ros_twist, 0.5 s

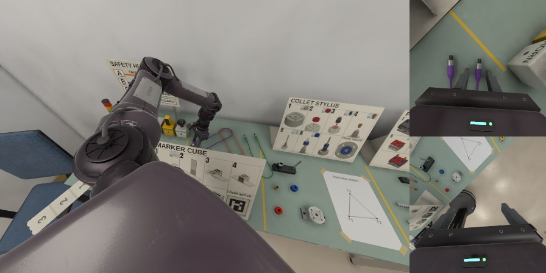R 457 -336 458, 0 0 -100, 0 -100 0, 110. L 378 452 18, -34 6 -94, 20 98 0, 38. Base. Head 49 52. Camera 105 58 684, 41 47 -79, 75 -66 0

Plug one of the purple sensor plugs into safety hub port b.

right_twist: {linear: {x: 0.000, y: 0.000, z: 0.000}, angular: {x: 0.00, y: 0.00, z: 0.00}}
right_gripper: {position: 0.110}
left_twist: {linear: {x: 0.001, y: 0.000, z: 0.000}, angular: {x: 0.01, y: -0.01, z: 0.00}}
left_gripper: {position: 0.000}
cmd_vel: {linear: {x: 0.000, y: 0.000}, angular: {z: 0.000}}
head: {pan: 0.00, tilt: 0.00}
